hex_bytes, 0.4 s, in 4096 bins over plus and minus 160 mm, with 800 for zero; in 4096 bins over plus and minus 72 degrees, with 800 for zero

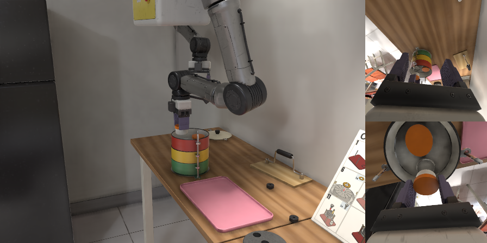R -9 369 1255, 0 100 -1, 31 -1 -95, 50. L 73 258 1532, -3 99 -13, 98 0 -22, 70. Base. Camera 562, 0 27 96, 100 1 0

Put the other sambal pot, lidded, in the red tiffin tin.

81C7FE91080080080091880080080080080080041D800800800
